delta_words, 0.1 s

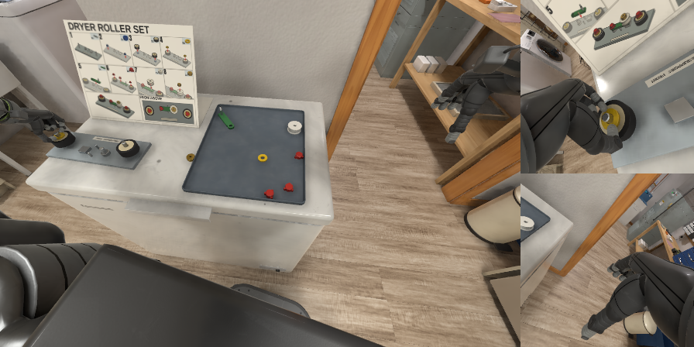R 337 226 288, 0 100 0, 30 0 95, 81, tips 13 -10 103, 18 89 104, 3 89 105, -11 90 102, -24 88 86. L -636 424 457, 0 100 -9, 3 -9 -100, 13, tips 14 -20 91, 14 -56 92, 5 -36 59, -9 -34 53, -18 -34 48. Base. Camera 1318, 0 81 59, 100 0 0

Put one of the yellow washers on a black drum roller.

R right 0 tipaway 0 L right 1 up 1 tipaway 0 close 1t500500501i500501500m500500500r500500500l500500500
